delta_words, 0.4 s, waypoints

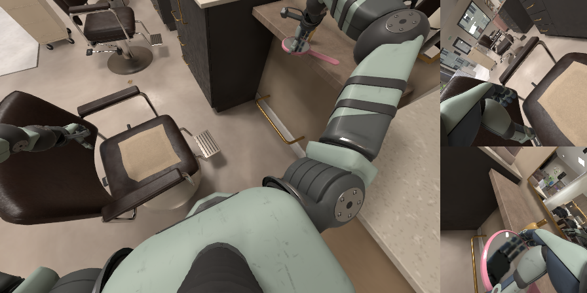R 306 365 634, -5 100 1, 50 2 87, 81, tips 15 -22 97, 19 100 99, 3 98 101, -11 97 99. L -529 521 280, 1 100 1, 52 0 -86, 64, tips 13 -1 105, 18 -78 105, 4 -77 105, -10 -78 102. Camera 794, 0 90 43, 100 0 0

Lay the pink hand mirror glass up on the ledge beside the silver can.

R right 97 up 8 near 18 tipnear 1 cw 13 tipright 1t498523507i499478507m501488503r502494502 L right 0 tipaway 0 close 1t500500500i500500501m500500500r500499500
